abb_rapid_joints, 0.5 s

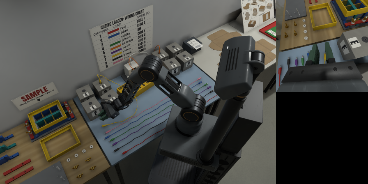R joints 1 41 118 125 46 13, 566 105 129, 64 58 -51, 71 -70 10, 20. Torso joints 549. Base. Camera 79 667 1242, 24 -57 -78, -94 -34 -4
MoveAbsJ [0.6,40.8,118.3,125.1,45.6,13.3], vmax, fine, tool0;
g_MoveTo 20.1;
Set_torso [548.5];
Set_base [0.0,0.0,0.0];

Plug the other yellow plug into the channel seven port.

MoveAbsJ [0.0,49.3,117.5,136.7,49.8,10.5], vmax, fine, tool0;
Set_base [0.3,0.0,0.0];
